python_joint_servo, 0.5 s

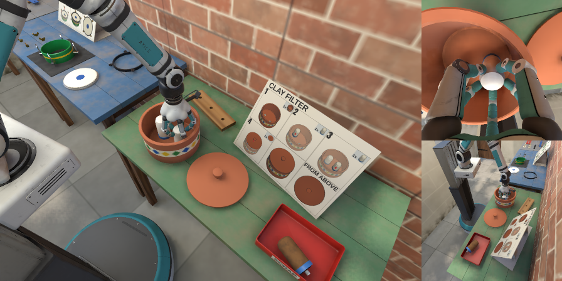R joints 23 36 115 0 29 144, 493 -187 115, 0 0 -100, -98 -22 0, 44, tips 0 -30 146, 28 -13 146, 21 23 147, -15 25 146, -28 -7 146. Torso joints 755. Base. Camera 14 -578 805, 55 29 -78, 47 -89 0
arm.servo_j([0.408, 0.634, 2.004, -0.003, 0.501, 2.513])
arm.gripper.move(0.044)
arm.move_thumb(0.000, -0.030, 0.146)
arm.move_index(0.028, -0.013, 0.146)
arm.move_middle(0.021, 0.023, 0.147)
arm.move_ring(-0.015, 0.025, 0.146)
arm.move_little(-0.028, -0.007, 0.146)
torso.move(0.755)
base.move(0.000, 0.000, 0.000)

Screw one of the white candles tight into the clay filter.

arm.servo_j([0.407, 0.637, 2.001, -0.005, 0.503, 2.900])
arm.gripper.move(0.027)
arm.move_thumb(0.000, -0.020, 0.142)
arm.move_index(0.019, 0.000, 0.140)
arm.move_middle(0.005, 0.016, 0.141)
arm.move_ring(-0.014, 0.010, 0.140)
arm.move_little(-0.011, -0.010, 0.140)
